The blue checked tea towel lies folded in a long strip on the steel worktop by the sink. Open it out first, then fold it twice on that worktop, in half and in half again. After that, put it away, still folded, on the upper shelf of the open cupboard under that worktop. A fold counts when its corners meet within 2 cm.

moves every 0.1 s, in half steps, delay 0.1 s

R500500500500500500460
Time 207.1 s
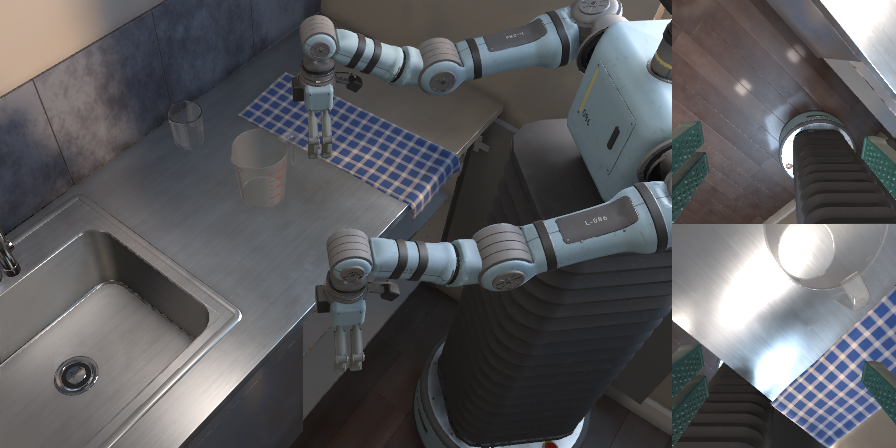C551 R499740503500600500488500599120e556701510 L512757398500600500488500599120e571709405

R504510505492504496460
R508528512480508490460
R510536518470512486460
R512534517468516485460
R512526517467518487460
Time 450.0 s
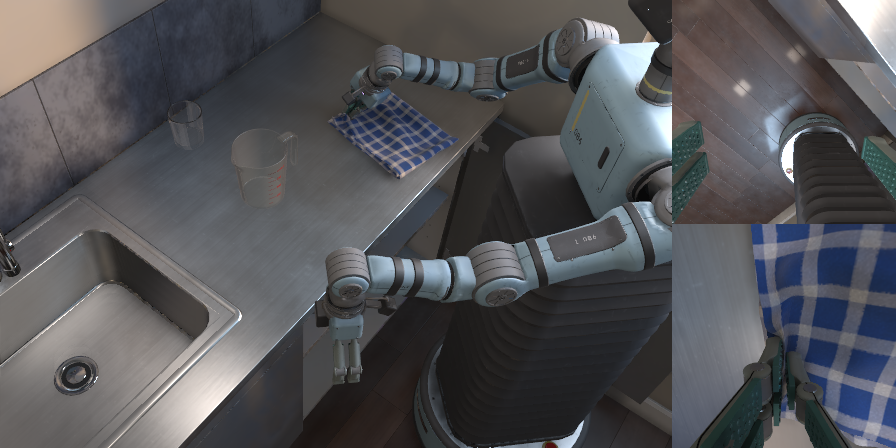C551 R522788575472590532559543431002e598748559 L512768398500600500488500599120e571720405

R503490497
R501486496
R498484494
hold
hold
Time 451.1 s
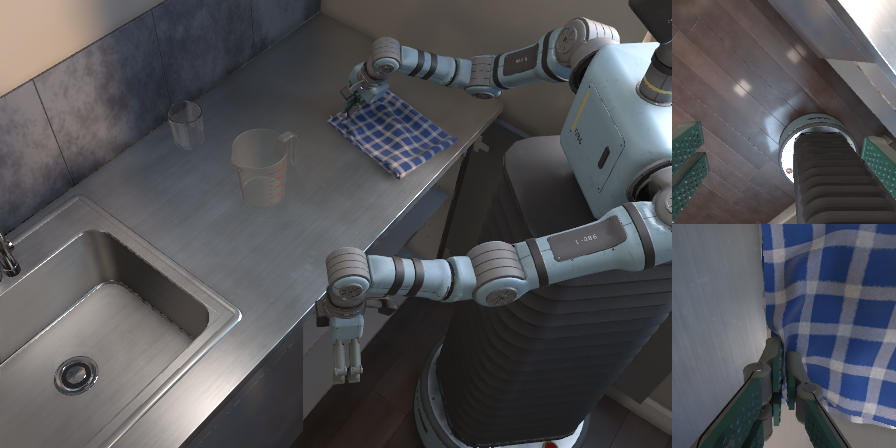C551 R522784573476593528561537430002e594746559 L512768398500600500488500599120e571720405

R483496486483500485500
R486502490483500485500
R494510494483500486500
R499512496486500490500
R501508497492500494500
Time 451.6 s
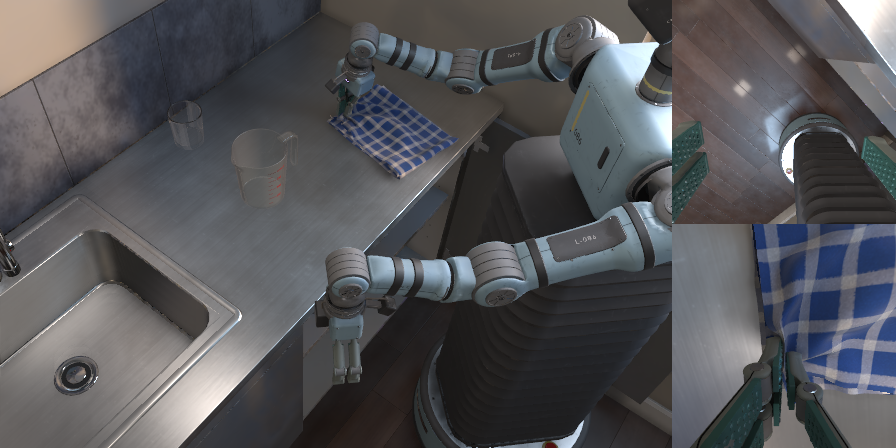C551 R518784571490599513565516425002e582739555 L512768398500600500488500599120e571720405

R502502499
hold
hold
hold
R503486495503500501500
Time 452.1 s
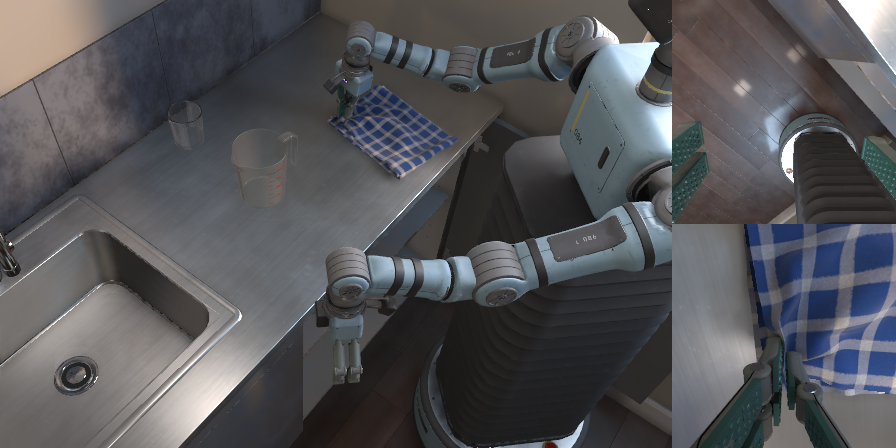C551 R518785571492599509565512425002e581738555 L512768398500600500488500599120e571720405

R505472490503500503500
R505466488
R503470489
R495484491497500497500
R490496495494500494500
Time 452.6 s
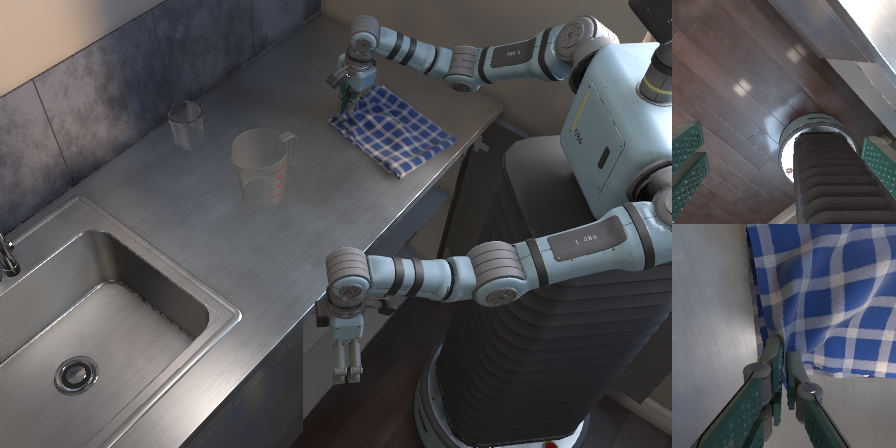C551 R519778568491599511565514425002e582739556 L512768398500600500488500599120e571720405

R488510502492500494500
R490520507492500494500
R497524509494500495500
R501524510494500495500
R507524508
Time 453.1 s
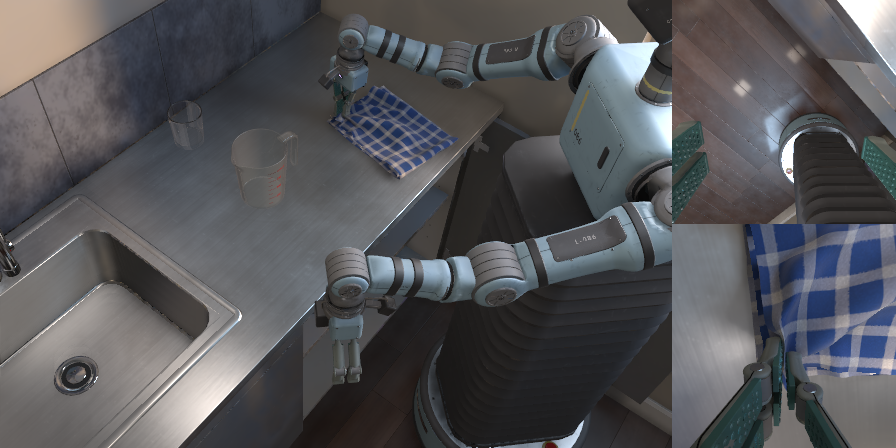C551 R517783569497600504565505424002e577735554 L512768398500600500488500599120e571720405

R508520506
R505510503
R503504501
hold
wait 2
R500500500500500500510
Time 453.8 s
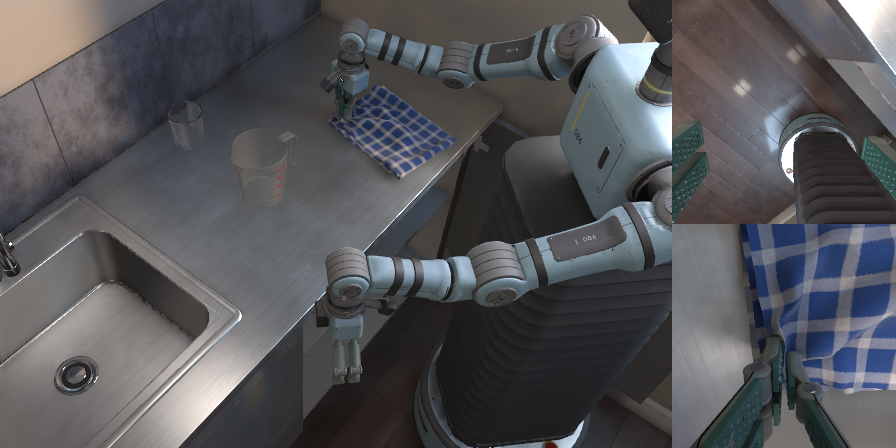C551 R518786571497600503565504424002e577735554 L512768398500600500488500599120e571720405

R499502503503500503500
R497500505509500508500
R495498506514500512512
R495498506517500515500
R495500506517500515516
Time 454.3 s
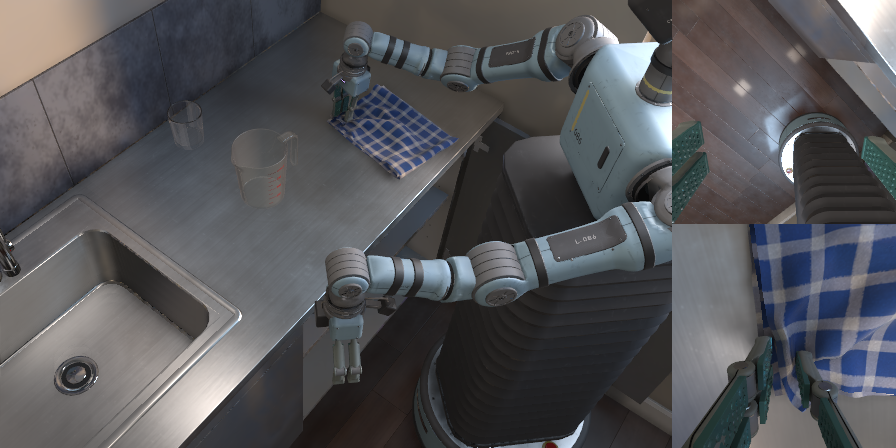C551 R517786572491599510565514425025e580738555 L512768398500600500488500599120e571720405

R494502508511500509500
R490504509503500503512
R490506509499500498500
R494504508497500497500
R497502503
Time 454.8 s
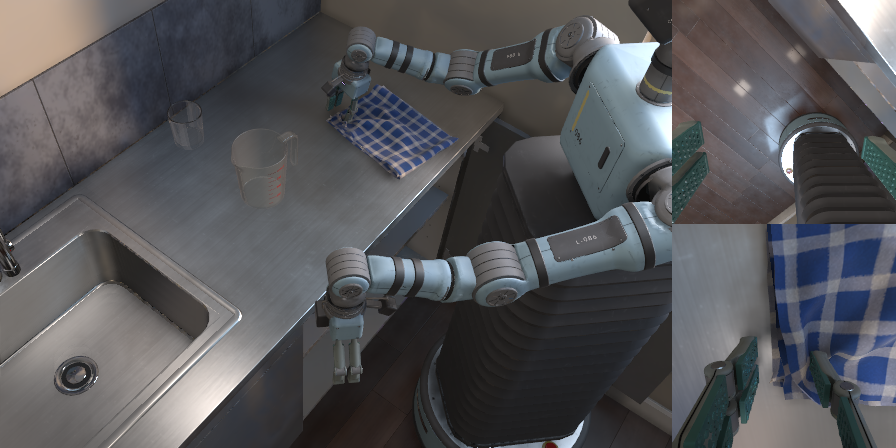C551 R515787574487598516564521426044e582740554 L512768398500600500488500599120e571720405

hold
R500500500
hold
hold
R497494499
R497486497497502499500
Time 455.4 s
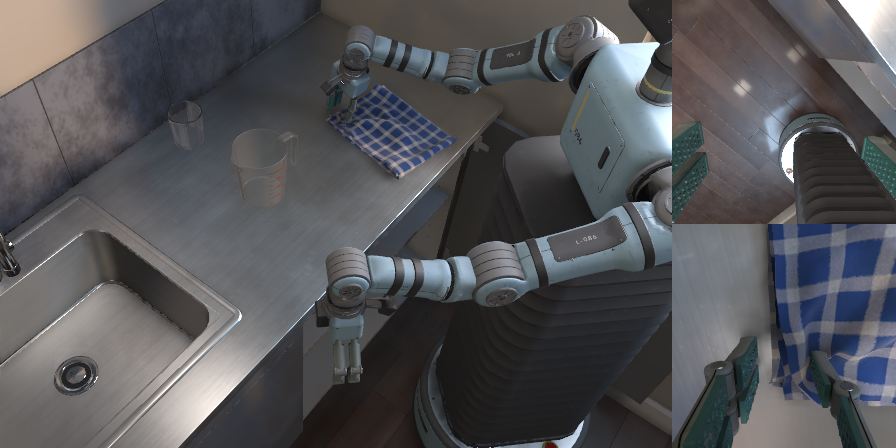C551 R515787574487598516564520426044e581739554 L512768398500600500488500599120e571720405

R489484497495502497500
R481488500494500495500
R476492503494500495500
R473496508497500497500
R473498513503500501500
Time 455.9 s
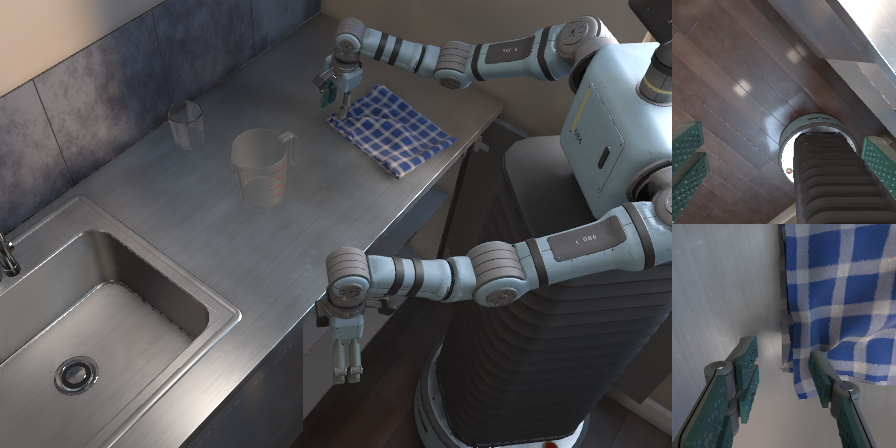C551 R511784574490599511564515425044e575734552 L512768398500600500488500599120e571720405

R474498517506500505500
R477498520509500508500
R479500521509500508500
R488502514
hold
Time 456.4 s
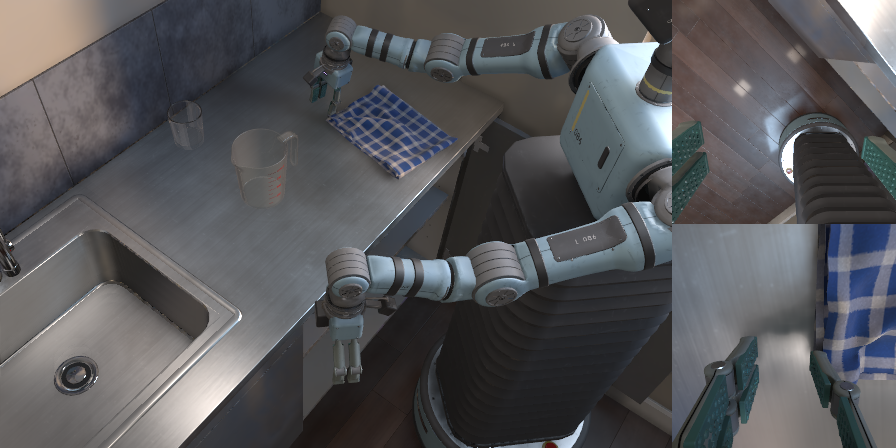C551 R505784579487598515564520425044e569727550 L512768398500600500488500599120e571720405

hold
hold
R496502501
R494506502501498502500
R495508497
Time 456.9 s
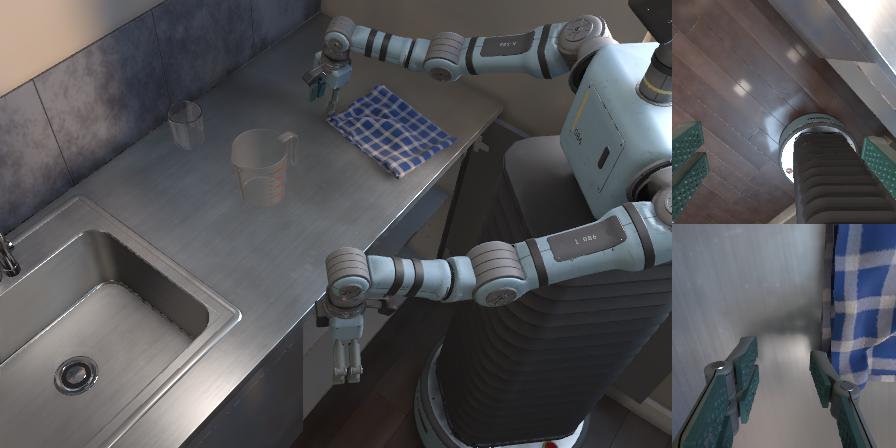C551 R504785579486598516563521426044e569726550 L512768398500600500488500599120e571720405

R494508494
R493508492
R493508492
R496506493
R499506496
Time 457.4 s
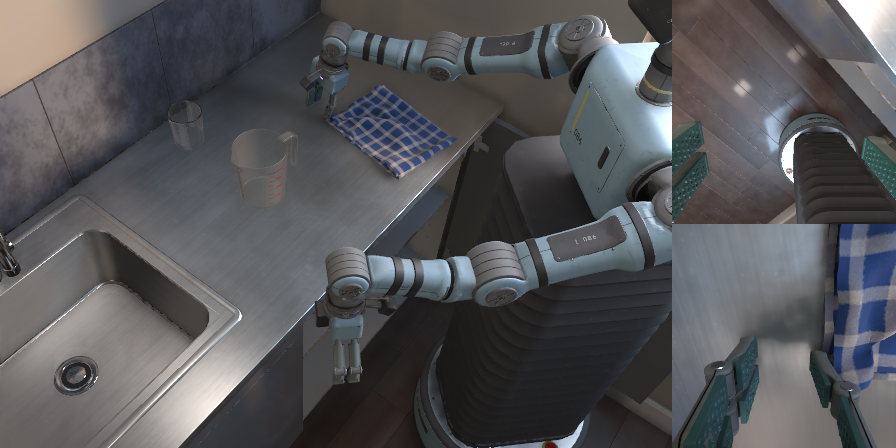C551 R502787578486598516564521426044e567725548 L512768398500600500488500599120e571720405

hold
R498500501
R499492503
R499482504
R506470511
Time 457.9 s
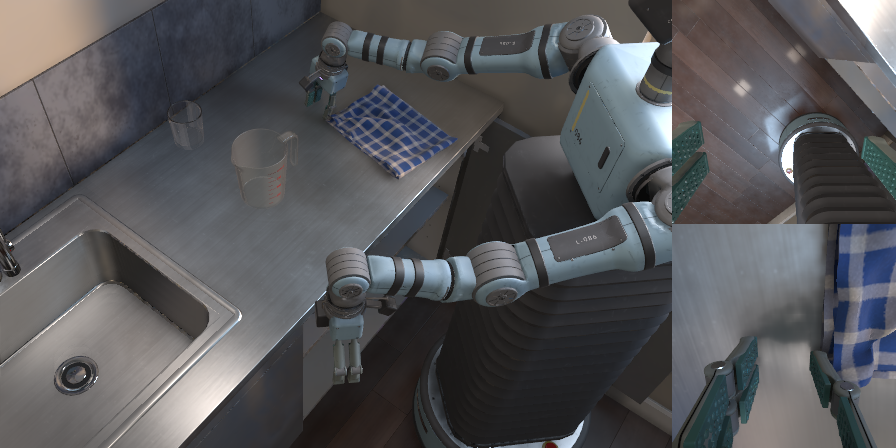C551 R502786578486598516564521426044e566724548 L512768398500600500488500599120e571720405

R516464516
R526470515499500498500
R528482510497500497500
R518492505
hold
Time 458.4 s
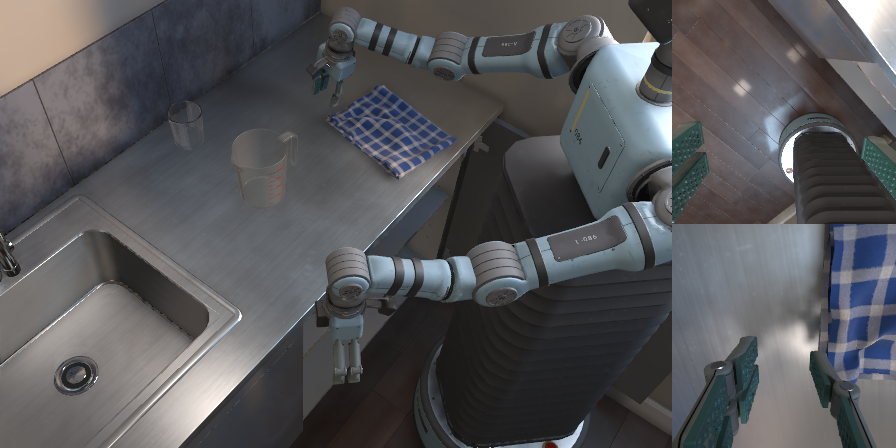C551 R507780581486598515564521426044e571728552 L512768398500600500488500599120e571720405

hold
hold
R504508486499502498500
R505518475
R500520475499500498500
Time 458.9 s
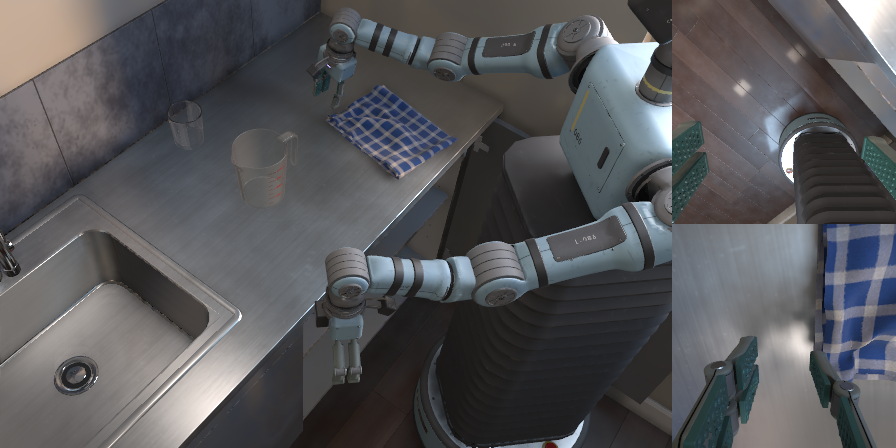C551 R507781579487598515564519425044e571728553 L512768398500600500488500599120e571720405

R495514483
R491508484
R489506485
R489506487
R492506488
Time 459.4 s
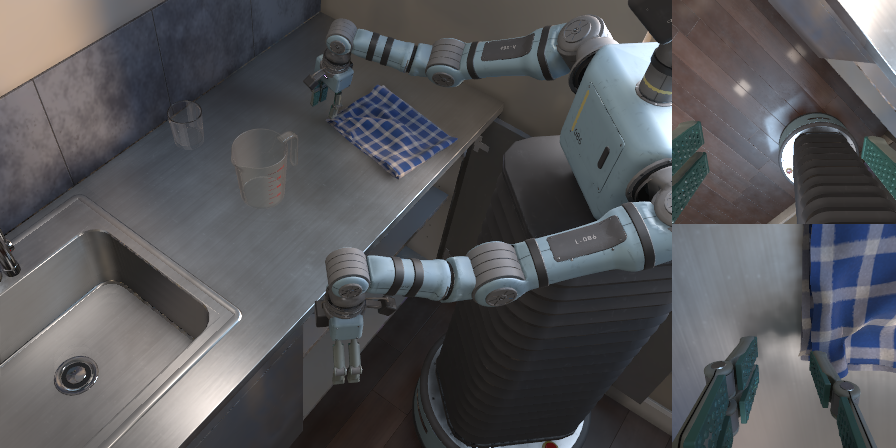C551 R505784574488598514564519425044e570729549 L512768398500600500488500599120e571720405

R493510490
R494512494
R496512495
R499510496
R499506498
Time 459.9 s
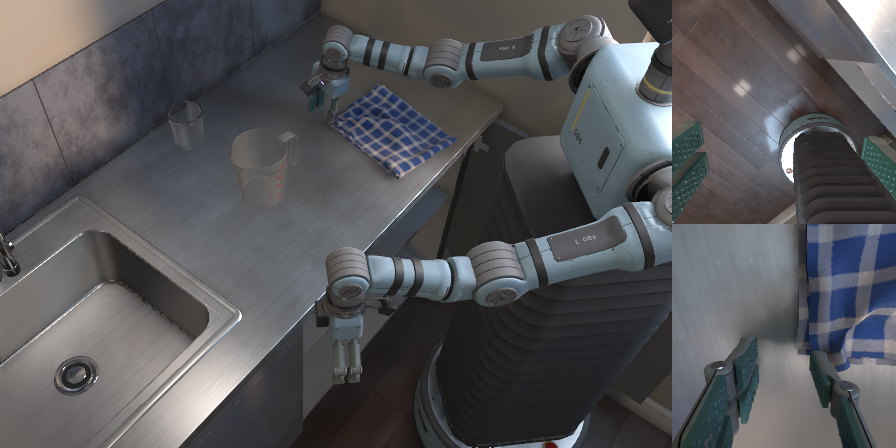C551 R504787572488598514564519425044e568728547 L512768398500600500488500599120e571720405

hold
R499492498
R498482501
R500466506
R502458512
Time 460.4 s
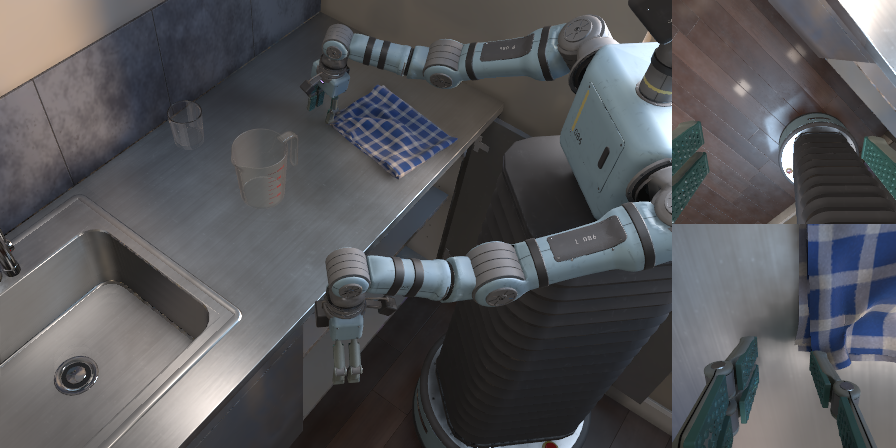C551 R503785572488598514564519426044e568728547 L512768398500600500488500599120e571720405

R501468510
hold
hold
hold
R497506490503500501500
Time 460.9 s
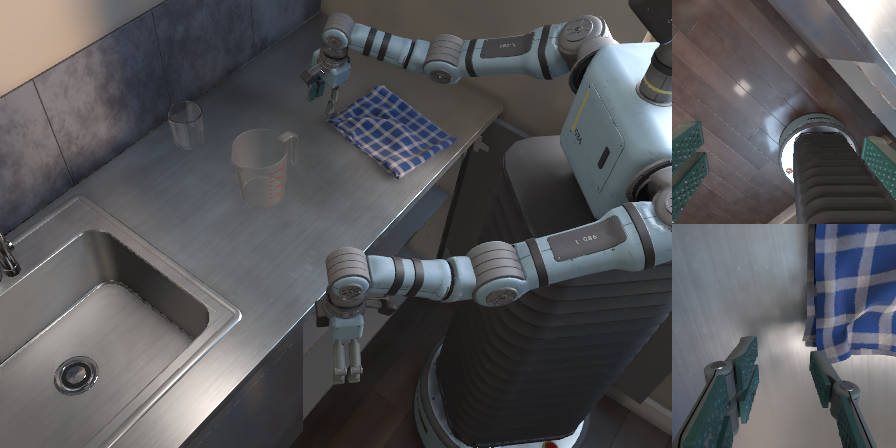C551 R504780574488598514564519426044e568727548 L512768398500600500488500599120e571720405

R496514482
R497520484503500501500
R496520489
R496520493
R497518497
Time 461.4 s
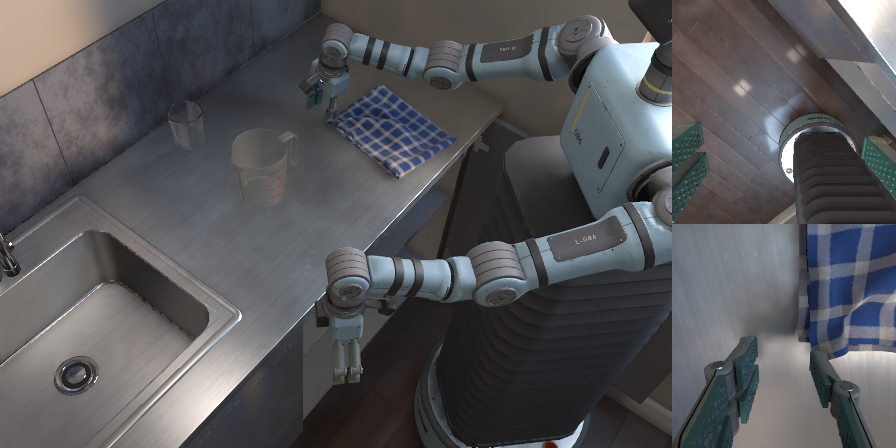C551 R503784571487598516564520426044e568729546 L512768398500600500488500599120e571720405

R500516500
R500514500
R500510500
R500506500
hold
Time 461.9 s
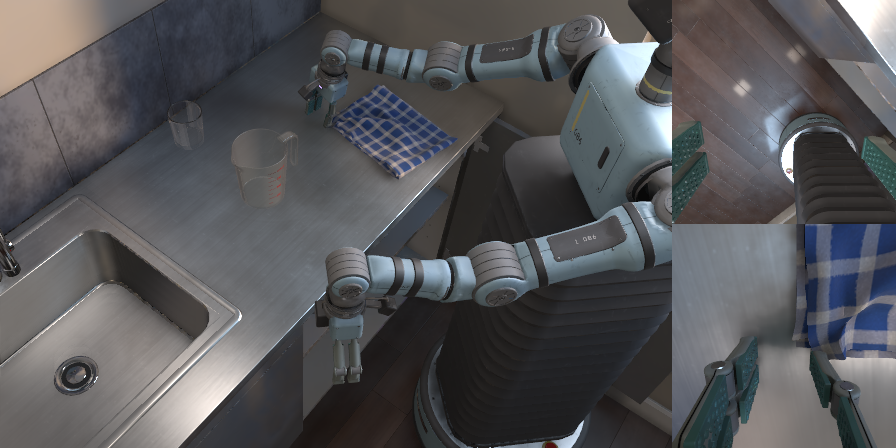C551 R502788571487598516564520426044e568729545 L512768398500600500488500599120e571720405

hold
hold
R499504503
R497506503
R495506506
R494506508
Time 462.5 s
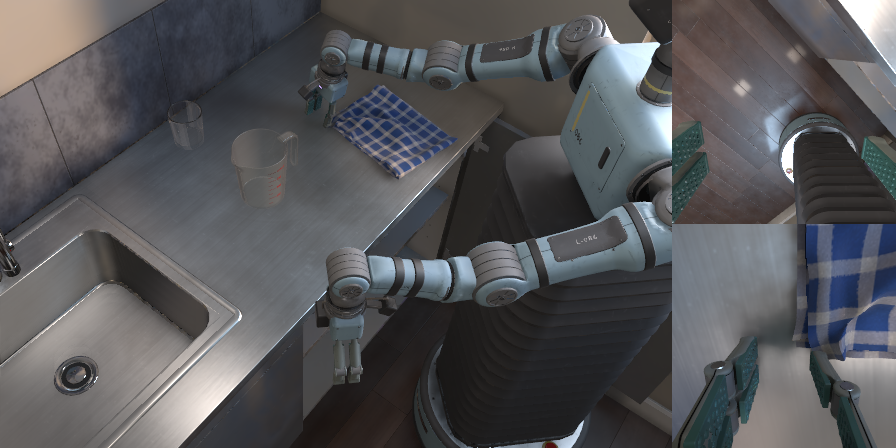C551 R502788571487598516564520426044e567728545 L512768398500600500488500599120e571720405

R491506511501500502500
R491506511
R491506511
R491506511
R494506508
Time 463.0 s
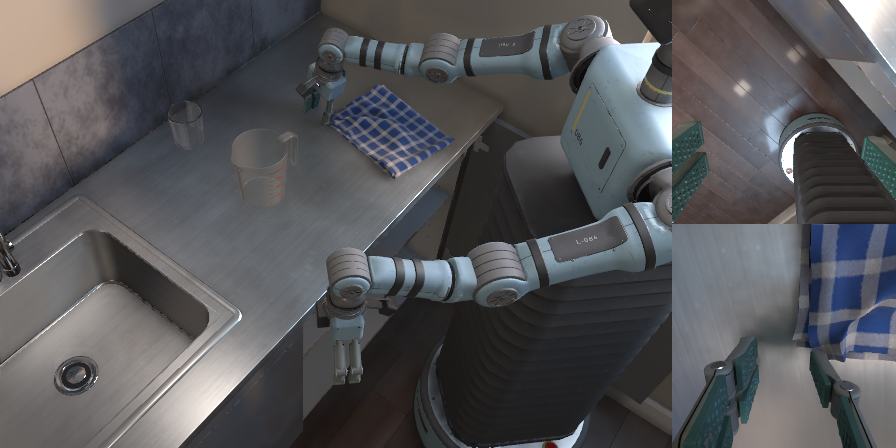C551 R501788573487598515564520426044e564723545 L512768398500600500488500599120e571720405

hold
hold
hold
R497506505
R498504507
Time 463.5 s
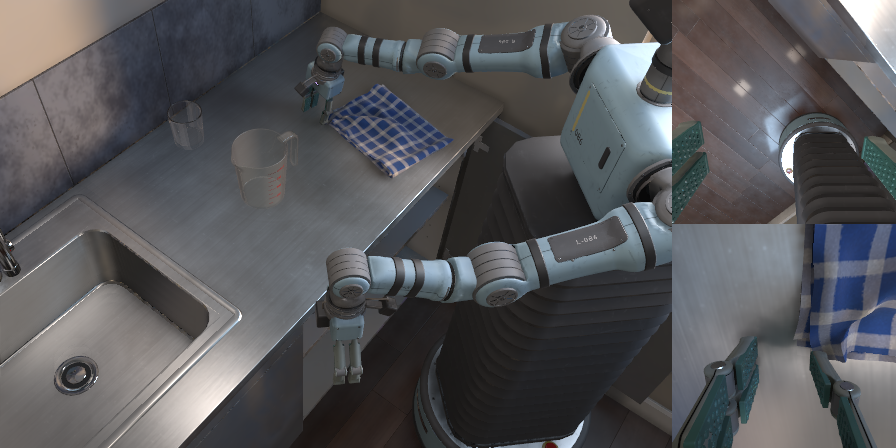C551 R500788573487598516564520426044e563720545 L512768398500600500488500599120e571720405

R499504509
R501502508
R503502510
R503502510
R502504508
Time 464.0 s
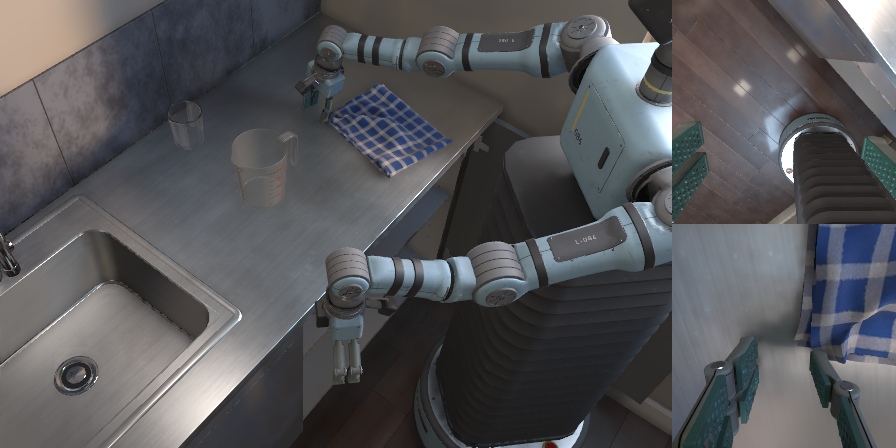C551 R500788575487598516564521426044e563720545 L512768398500600500488500599120e571720405

R501506504
hold
hold
R499496503503498501500
R499484503503498503500
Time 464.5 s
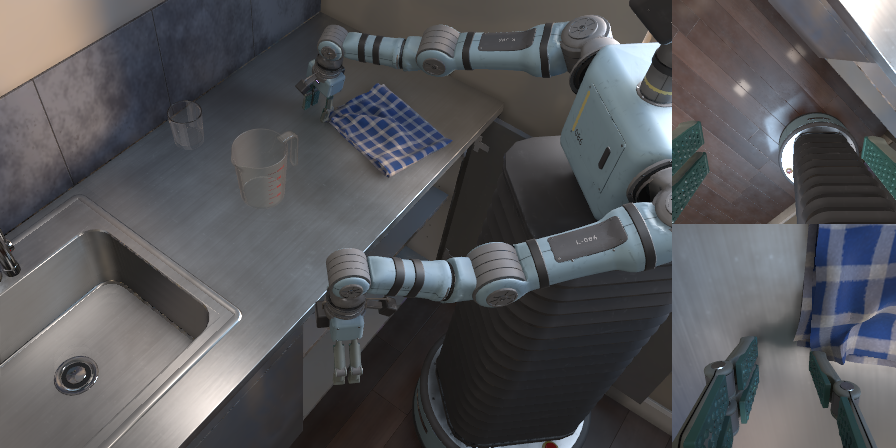C551 R500788575486598516564521426044e563719545 L512768398500600500488500599120e571720405

R497470509509500508500
R497462518512500511500
R498468528514500512500
R498476534514500512500
R500488525509500508500
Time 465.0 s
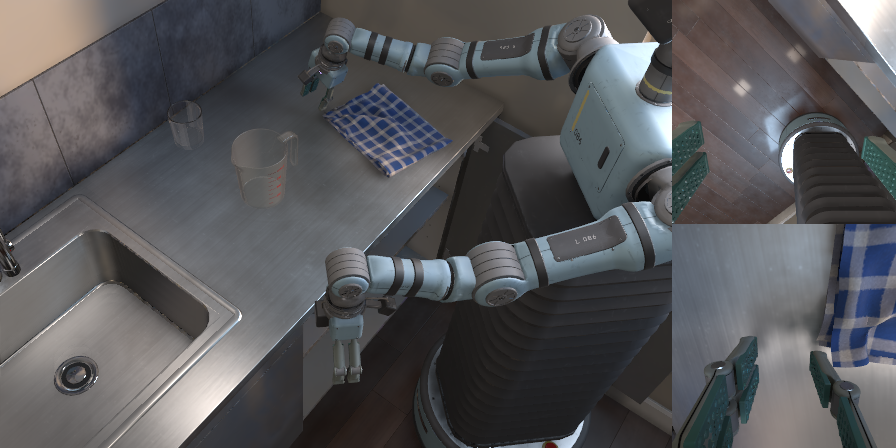C551 R499780580478594525562533429044e569729548 L512768398500600500488500599120e571720405

hold
hold
hold
R505498496501486496503
R508496491499470492500
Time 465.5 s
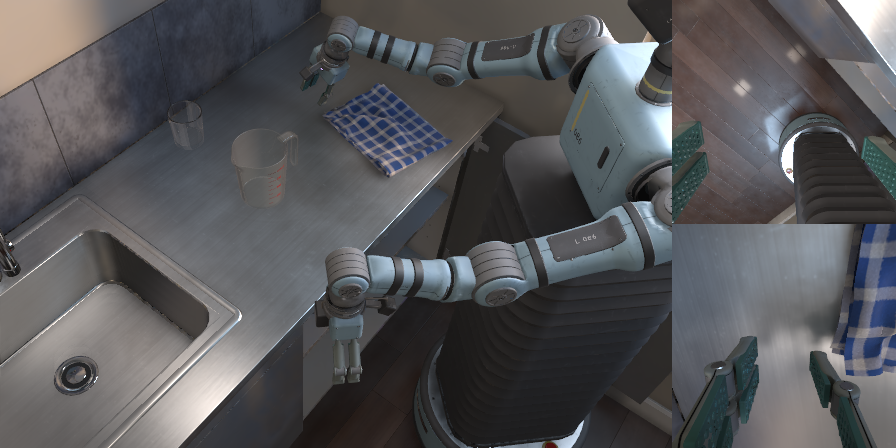C551 R499779582476593527562536430044e571730550 L512768398500600500488500599120e571720405

R510496491499462490500
R510496491499464490500
R510496491499464490500
R511496488498462488500
R510498491499462490500
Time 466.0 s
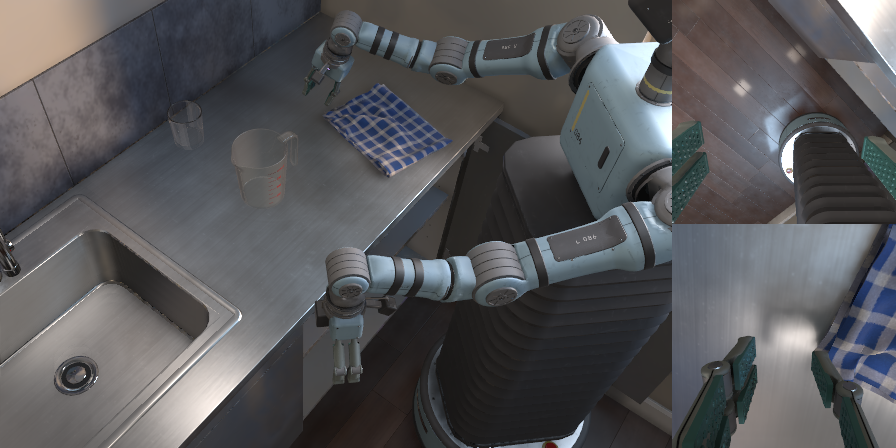C551 R502778579477595519584529455047e572730552 L512768398500600500488500599120e571720405

R510498491499464490500
R510498491499464490500
R512498490498464488500
R512500490498464488500
R510500491499464490500
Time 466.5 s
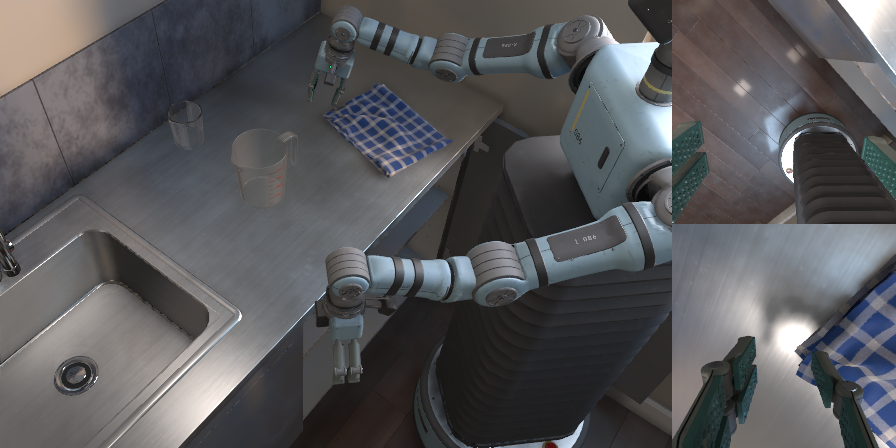C551 R504778577481598511597520486047e572729553 L512768398500600500488500599120e571720405

R509502489499464490500
R509502489499464490500
R511502488499462490500
R512502490499464490500
R510504491499464490500
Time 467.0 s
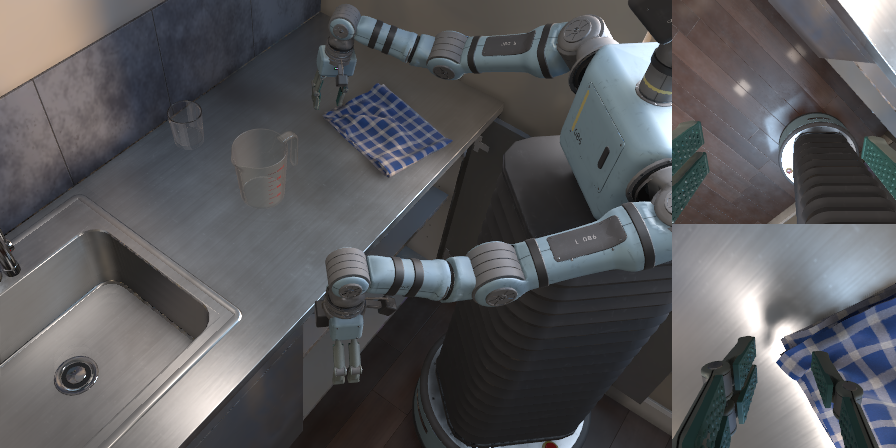C551 R507779574488599505597511519047e571727553 L512768398500600500488500599120e571720405

R510504491498464488500
R512506490498464488500
R512506490499464490500
R510504491499464492500
R510504491499466492500
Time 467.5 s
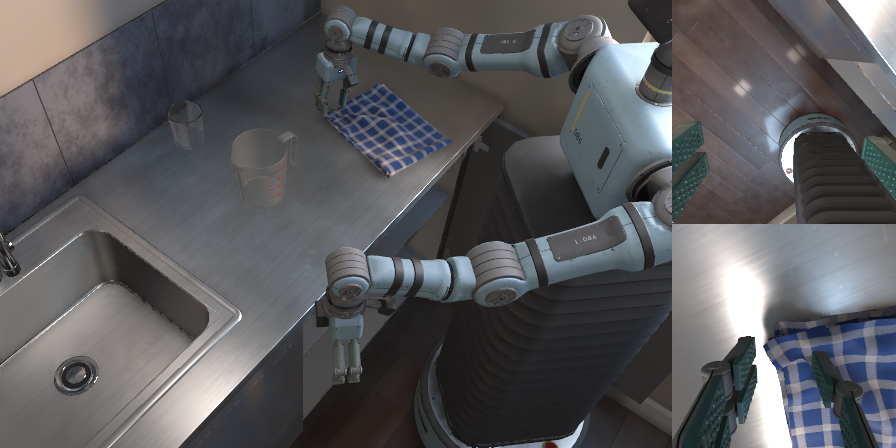C551 R509780572496600501586503550047e568725551 L512768398500600500488500599120e571720405

R506502494500478494500
hold
hold
hold
R500514500500500500503
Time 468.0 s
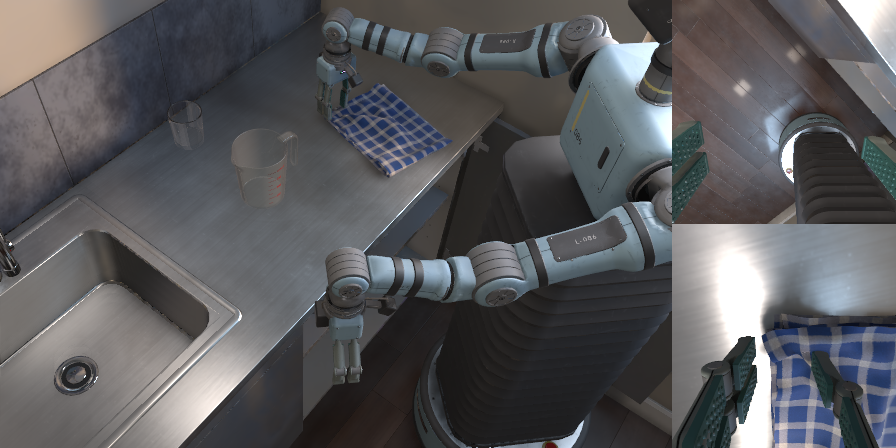C551 R510781571500600500579500561047e567723550 L512768398500600500488500599120e571720405

R499526498
R499530498
R498526501499502498500
R498520501501500497503
R499514498
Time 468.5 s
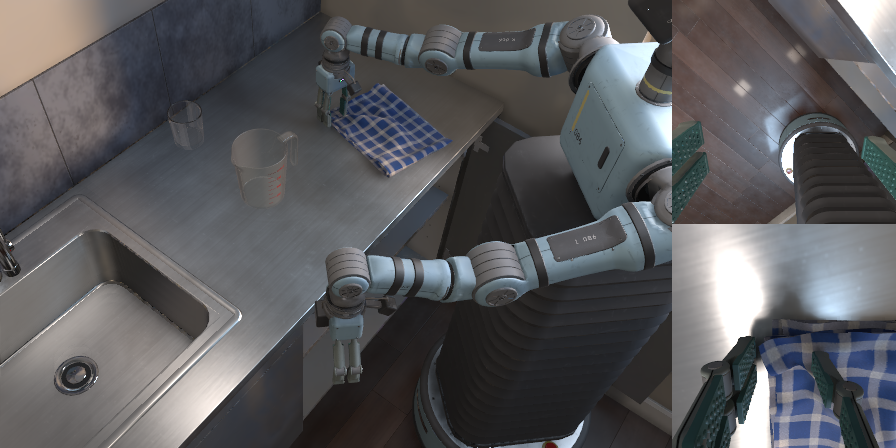C551 R510787571502600500579499561050e565721548 L512768398500600500488500599120e571720405

R500510500
hold
hold
R500502500
hold
hold
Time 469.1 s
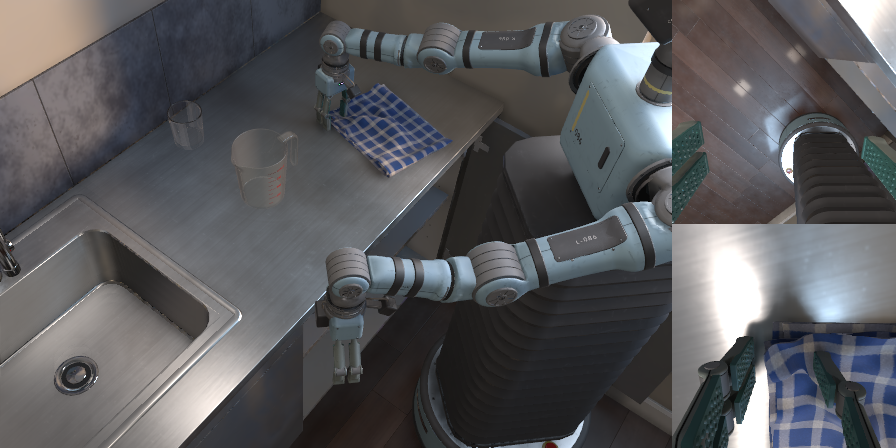C551 R510789570501600501579498561050e564719547 L512768398500600500488500599120e571720405

hold
R503500501500500500497
R504500505
R506500506500502500492
R506500505498502501490
R505500503497500505500
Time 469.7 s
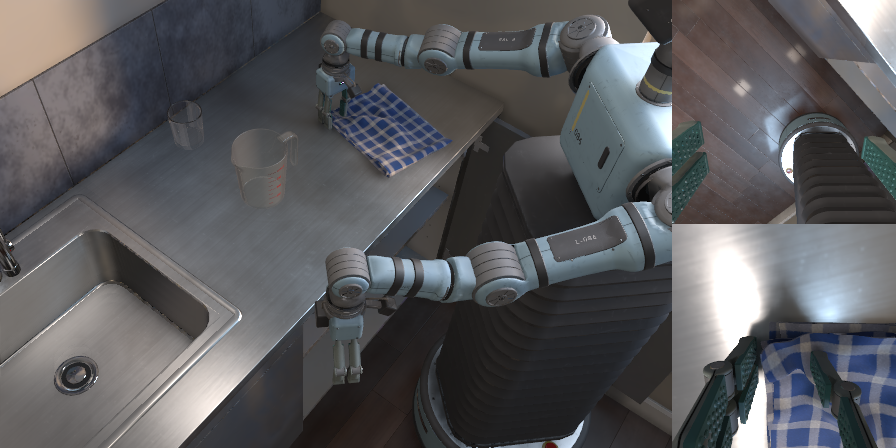C551 R511789571502600501579498561042e565721548 L512768398500600500488500599120e571720405

R505500503494500508495
R506498505490500514500
R506498506486500517497
R508498506483500520500
R508496504481500521497
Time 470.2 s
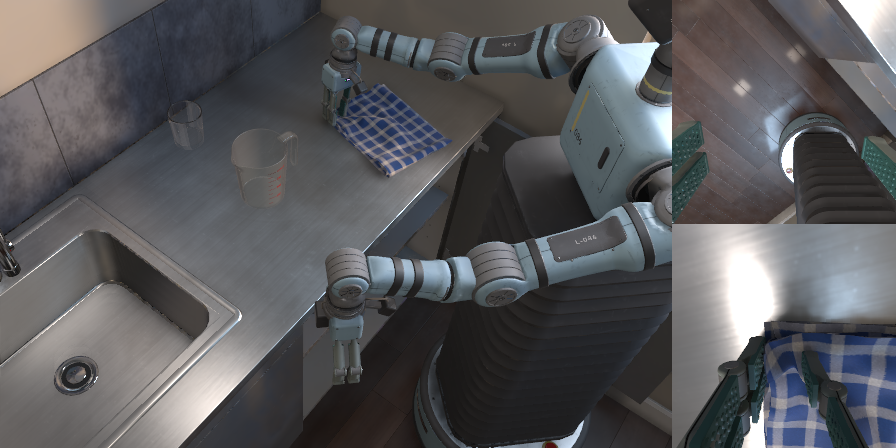C551 R512788572493600495579509560029e573729554 L512768398500600500488500599120e571720405

R508498506483498520500
R508500506485498517493
R508500504486500515500
R508500504488500514493
R508500506491500511500
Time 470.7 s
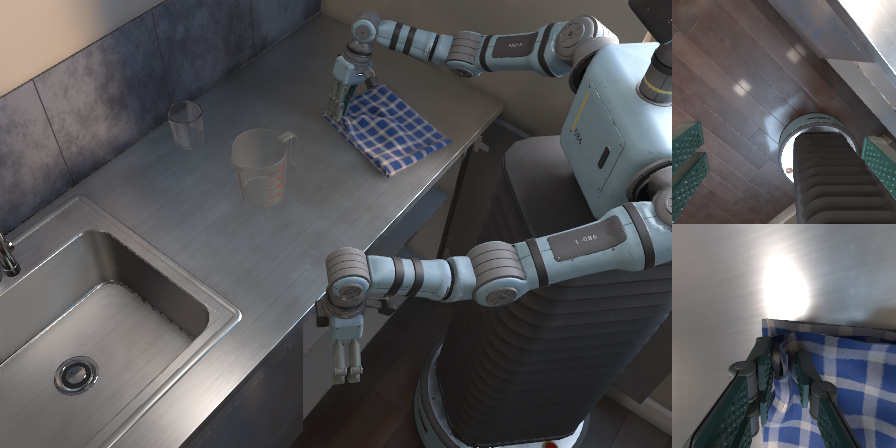C551 R514788574476596482576529558019e584734563 L512768398500600500488500599120e571720405

R508500506492500509496
R508502504
R506502505498500501495
R505500503
R503500503
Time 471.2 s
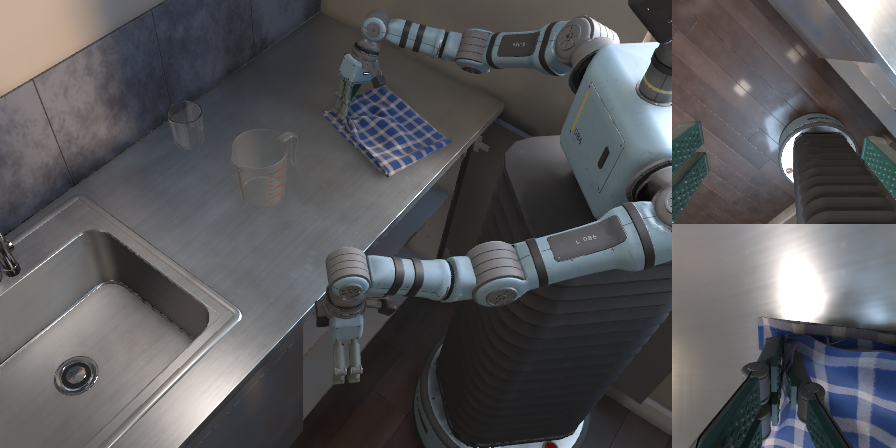C551 R516788575471593477574537556003e589735567 L512768398500600500488500599120e571720405

hold
hold
R502500499
hold
hold
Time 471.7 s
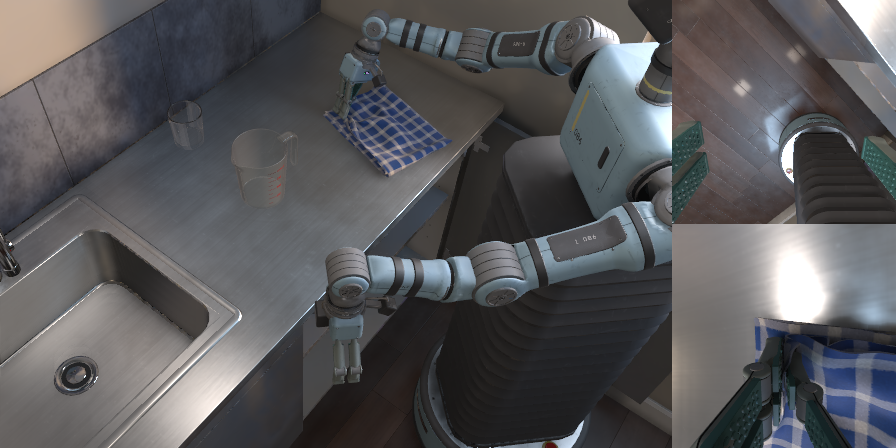C551 R516788575471593477574537556002e590734567 L512768398500600500488500599120e571720405

R500496500
R501490502
R503484501
R504480501
R504484501
